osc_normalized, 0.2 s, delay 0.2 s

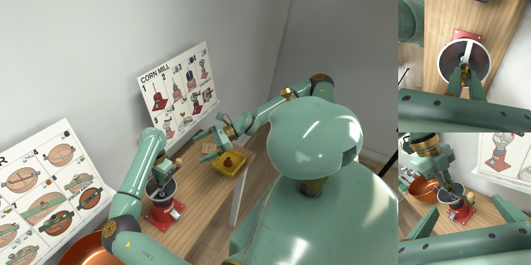R 454 -152 297, 54 70 -47, 79 -61 0, 109. L 502 20 229, 0 0 -100, 99 11 0, 17. Base. Camera 32 344 954, 49 -57 -66, -76 -65 0

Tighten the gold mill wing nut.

[0.000, 0.000, 0.000, 0.000, 0.000, 0.000, -0.97, -0.003, -0.004, -0.001, -0.009, -0.009, 0.193, -0.20, 0.000, 0.000, 0.000]
